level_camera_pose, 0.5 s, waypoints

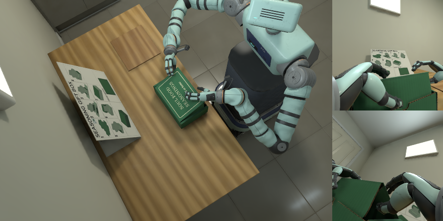R -70 1188 600, 15 34 -93, -32 -87 -37, 33, tips 13 14 105, 18 60 105, 3 60 105. L 23 1189 509, -65 54 54, 76 41 51, 63, tips 12 -2 105, 18 -77 105, 4 -78 105. Base. Camera 2190, -8 94 33, 100 9 0
R483797400515534407468413463033t500500500i500500500m500500500 L506797377435554554576541551063t500500500i500500500m500500500 B500500500

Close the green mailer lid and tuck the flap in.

R473792416515533407468413463031t501503499i500501500m501500500 L506798378436554554576540551062m499502500
